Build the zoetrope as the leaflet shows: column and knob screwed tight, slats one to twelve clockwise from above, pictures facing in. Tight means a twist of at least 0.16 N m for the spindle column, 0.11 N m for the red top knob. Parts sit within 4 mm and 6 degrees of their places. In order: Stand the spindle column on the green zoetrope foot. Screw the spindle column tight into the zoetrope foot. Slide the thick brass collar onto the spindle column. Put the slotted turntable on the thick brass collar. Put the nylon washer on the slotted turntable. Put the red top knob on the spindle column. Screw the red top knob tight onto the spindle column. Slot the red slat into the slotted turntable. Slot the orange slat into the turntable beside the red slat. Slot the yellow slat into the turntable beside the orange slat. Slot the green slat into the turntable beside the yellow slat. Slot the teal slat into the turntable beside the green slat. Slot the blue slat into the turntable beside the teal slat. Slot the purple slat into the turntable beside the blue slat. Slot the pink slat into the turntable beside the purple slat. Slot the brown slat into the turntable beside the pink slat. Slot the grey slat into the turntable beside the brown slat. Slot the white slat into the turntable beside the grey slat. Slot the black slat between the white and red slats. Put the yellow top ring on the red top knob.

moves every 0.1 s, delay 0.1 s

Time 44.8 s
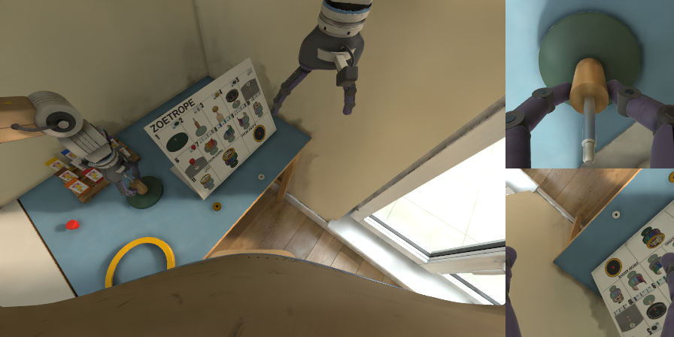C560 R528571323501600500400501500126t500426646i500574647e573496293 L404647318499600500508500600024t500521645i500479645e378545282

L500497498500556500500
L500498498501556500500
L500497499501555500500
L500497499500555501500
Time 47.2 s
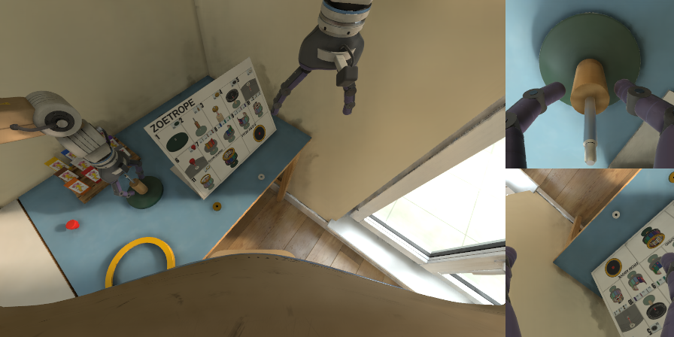C560 R528571323501600500400501500126t500426646i500574647e573496293 L403646317500600500517500599044t500530646i500470647e377546281

L501498499500447500500e502503502
L501499499500447500500
L501498499500448500500
L501498499500447500500
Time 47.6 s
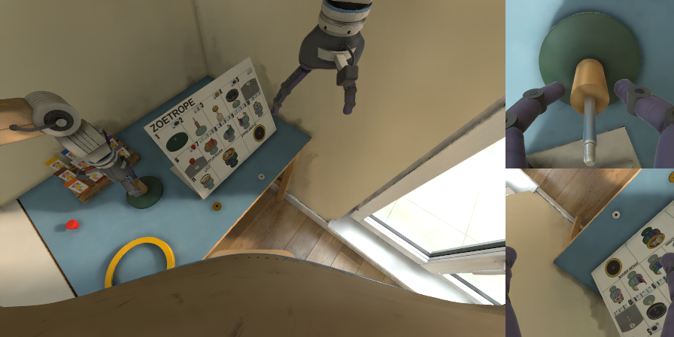C560 R528571323501600500400501500126t500426646i500574647e573496293 L403646318500600500443500582044t500530646i500470647e377547280

L501499499500447500500
L501499498500446500500
L500498499500447500500
L500498499500447500500
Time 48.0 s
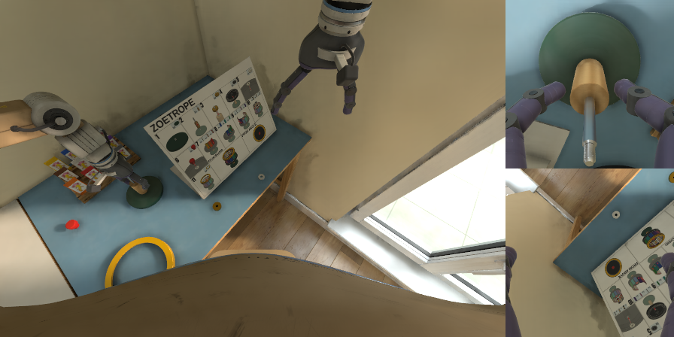C560 R528571323501600500400501500126t500426646i500574647e573496293 L403646318500600500402500519044t500530646i500470647e376550279

L501498499500448500500
L501498499500447500500
L501499499500447500500t500494500i500506500e502505500
L501499499500447500500
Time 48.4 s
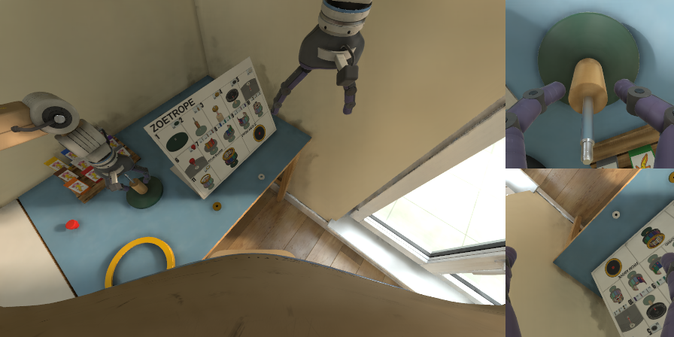C560 R528571323501600500400501500126t500426646i500574647e573496293 L403646318500600500416500446043t500530646i500470647e376553278

L501498499500452500500t500494500i500506500
L501498499500470500500t500494500i500506500
Lt500494500i500506500
Lt500499499i500502499
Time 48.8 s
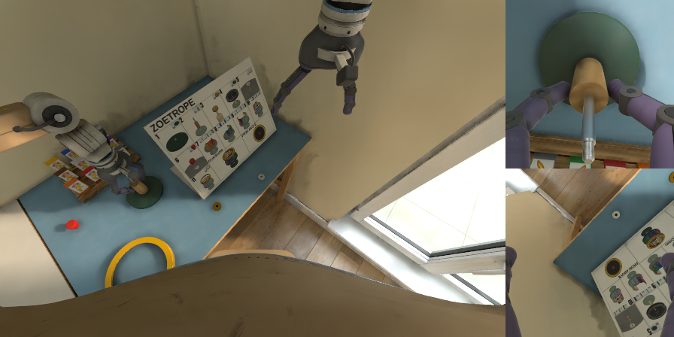C560 R528571323501600500400501500126t500426646i500574647e573496293 L403646318500600500457500410029t500522647i500477647e376555278

Lt500486494i500522491
L501498499500505500500t500473487i500539479
L501498499500522500500t500466481i500548469
L501497499500541500500t500467482i500547470
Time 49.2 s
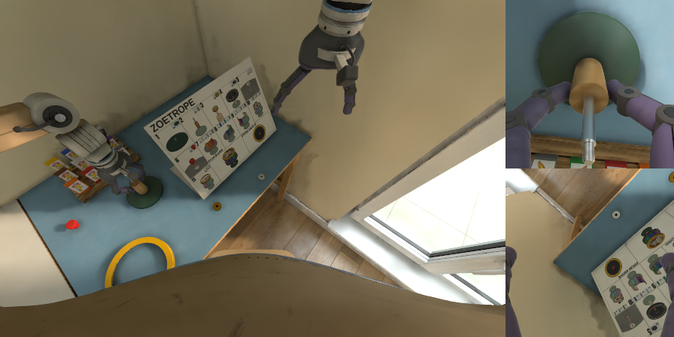C560 R528571323501600500400501500126t500426646i500574647e573496293 L403646318500600500451500413025t500520645i500479646e377555277

L501497499500550500500e501492504
L501497499500551500500
L501497499500550500500
L502497499500552500500
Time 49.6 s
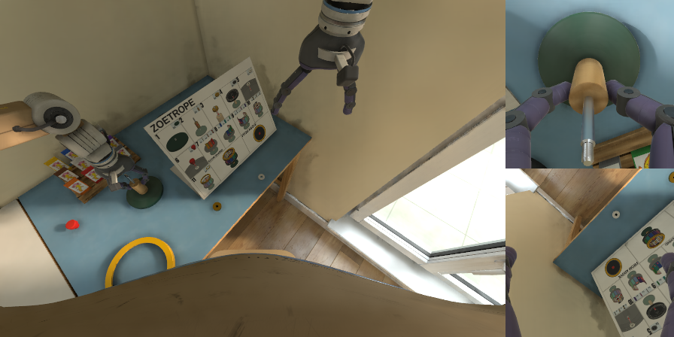C560 R528571323501600500400501500126t500426646i500574647e573496293 L403647318500600500406500465024t500520645i500479646e377553278

L502497499501552500500
L501497499501551500500
L501497498500551501500e503492506
L501497498500551501500
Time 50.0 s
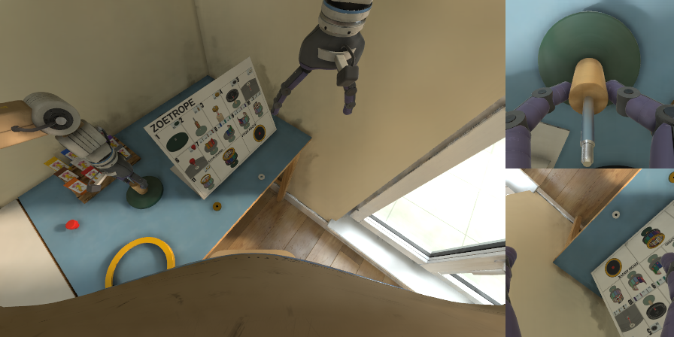C560 R528571323501600500400501500126t500426646i500574647e573496293 L404647318501600500408500538024t500520645i500479646e377551279

L501498498500551500500
L500498498500549500500
L500497498500545501500
L500498497500538501500
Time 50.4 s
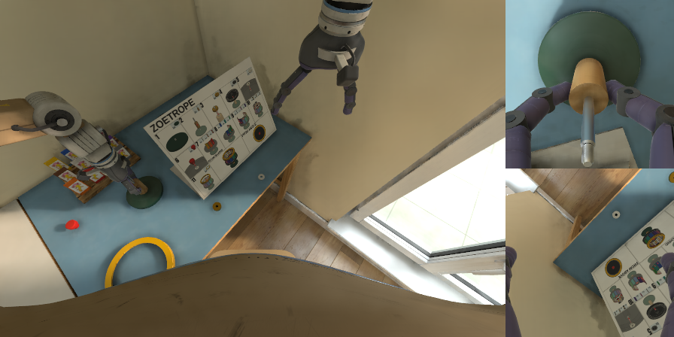C560 R528571323501600500400501500126t500426646i500574647e573496293 L404647318500600500456500590024t500520645i500479646e377548280

L500498498500532500500
L500497498500527500500
L500497498500523501500
L500497498500521501500
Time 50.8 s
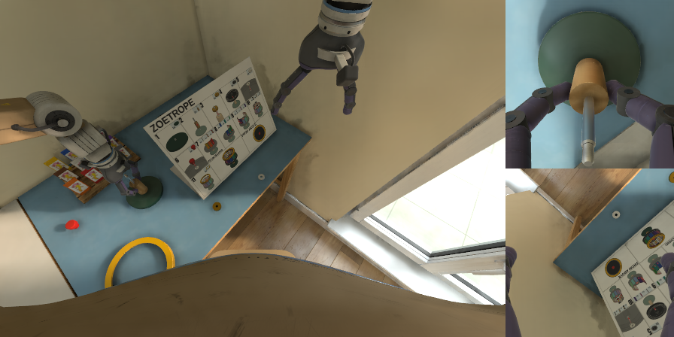C560 R528571323501600500400501500126t500426646i500574647e573496293 L404647318500600500500500600024t500520645i500479646e377547281

L500497498500517500500e502495503
L500497498500515500500
L500497498501514500500
L500497498501514500500
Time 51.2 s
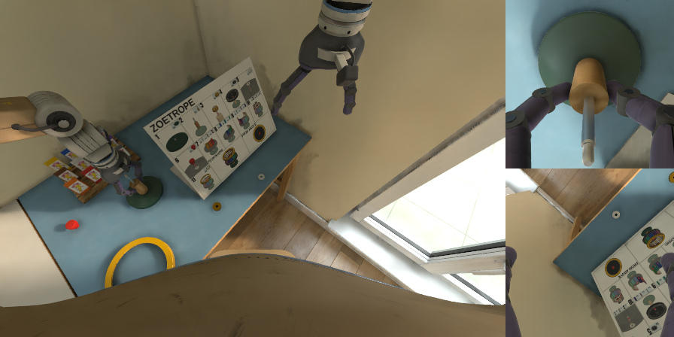C560 R528571323501600500400501500126t500426646i500574647e573496292 L404647317500600500525500597024t500520645i500479646e378545282

L500497498500514501500
L500498498500514501500
L500498498500513500500
L500497498500514500500
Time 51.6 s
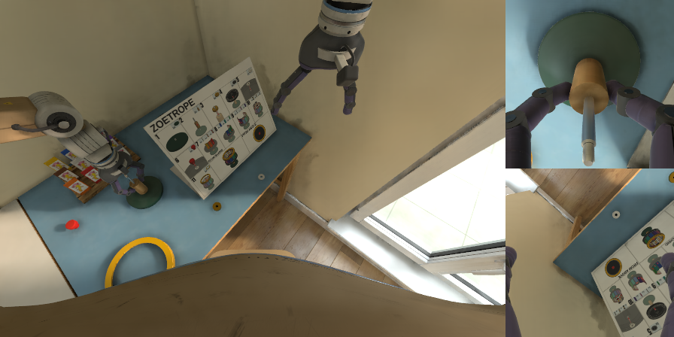C560 R528571323501600500400501500126t500426646i500574647e573496293 L404647317500600500544500590024t500520645i500479646e378545282

L500497498500514500500
L500497499500514500500
L500497499500514500500
L500497498500514501500
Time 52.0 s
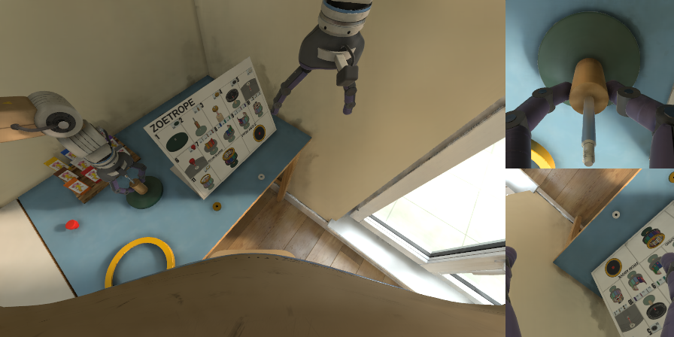C560 R528571323501600500400501500126t500426646i500574647e573496293 L404647317500600500562500579024t500520645i500479646e378544282

L500497498501510501500
L500497499501507500500
L500497499500505500500
L501498499500498500500
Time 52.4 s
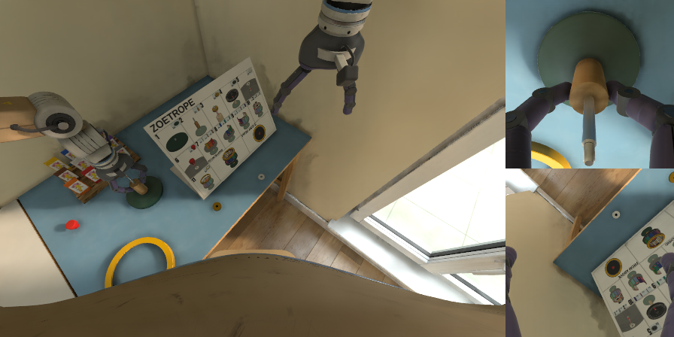C560 R528571323501600500400501500126t500426646i500574647e573496293 L404647317500600501572500570024t500520645i500479646e378544282

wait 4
Lt500473488i500541477
Lt500484495i500528489
Lt500508506i500499504
Lt500539505i500467505
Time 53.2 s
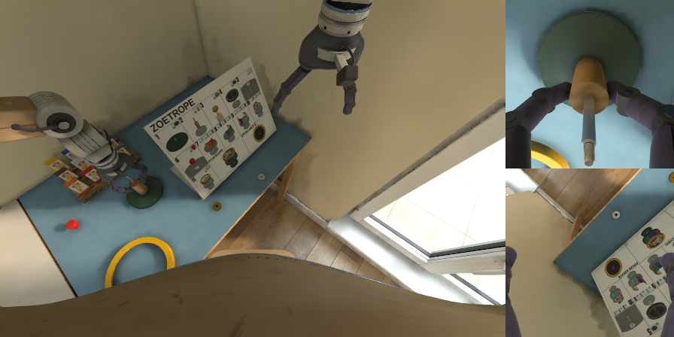C560 R528571323501600500400501500126t500426646i500574647e573496293 L404647317500600500570500572025t500521646i500479646e378544283

L501499499t500548501i500456502
Lt500538496i500457497
Lt500520495i500473495
Lt500508497i500486496
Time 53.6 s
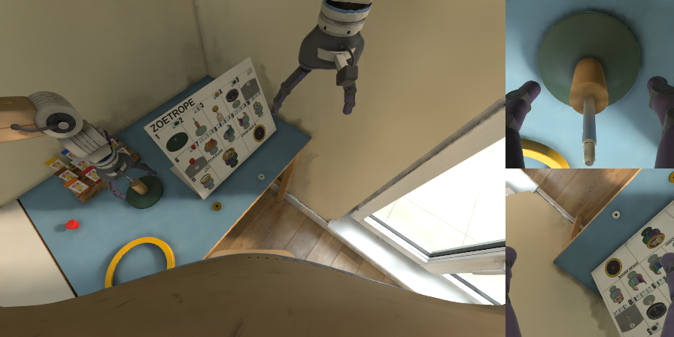C560 R528571323501600500400501500126t500426646i500574647e573496293 L404647317500600501570500572110t500566649i500440651e378544282

Lt500504498
L501495499
L501484498
L502472497
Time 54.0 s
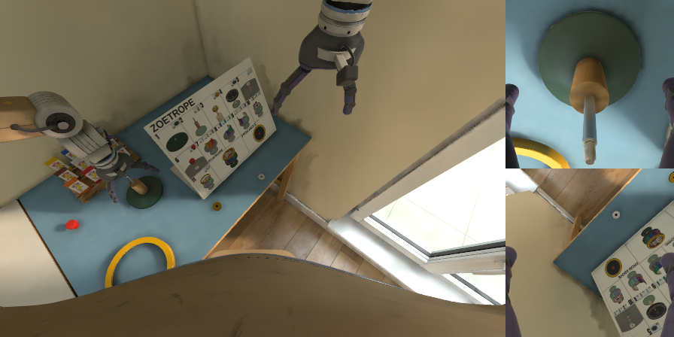C560 R528571323501600500400501500126t500426646i500574647e573496293 L404646317500600501570500572126t500574646i500426647e378544282

L505462495500502500500
L511460493500504501500t500492500i500508500
L521471488500506501500t500487500i500512500
L530488483499508500500t500488500i500511500
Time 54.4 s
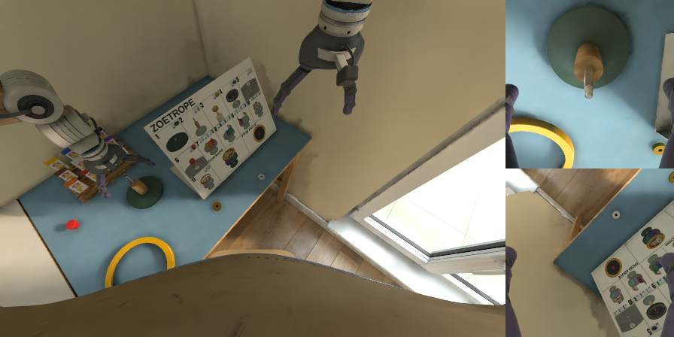C560 R528571323501600500400501500126t500426646i500574647e573496293 L406633316500600502572499570126t500573646i500428647e375537280

L539505477499512500500t500491500i500510499
L545517474499514500500t500494500i500510499
L550522475499515500500t500495500i500511500e531514526
L552522480500515500500t500495500i500512500e539516528
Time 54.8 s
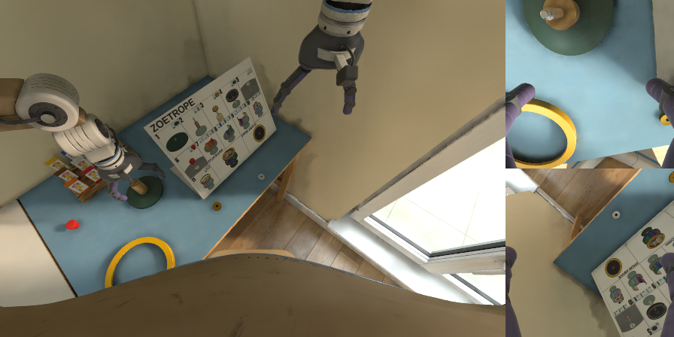C560 R528571323501600500400501500126t500426646i500574647e573496293 L421634307499600501582500557098t500558646i500444647e380538285

L554522486500515500500t500494500i500512496
L555521492500515500500t500492500i500512492
L556521497500515500500t500492500i500514485
L555520500500514499500t500492497i500512488
